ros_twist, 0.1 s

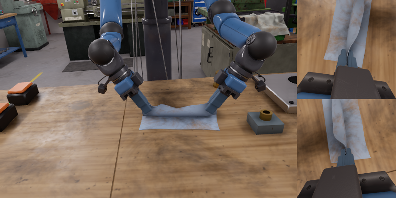R 667 -70 39, 10 54 -83, 99 -11 4, 2. L 691 128 41, -3 -55 -84, -99 11 -4, 6. Camera 1309 -47 402, -89 -2 -46, 1 100 -6

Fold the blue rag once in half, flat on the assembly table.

right_twist: {linear: {x: 0.013, y: -0.002, z: -0.026}, angular: {x: -0.02, y: -0.23, z: -0.07}}
right_gripper: {position: 0.002}
left_twist: {linear: {x: 0.021, y: 0.002, z: -0.028}, angular: {x: -0.03, y: -0.18, z: 0.02}}
left_gripper: {position: 0.002}
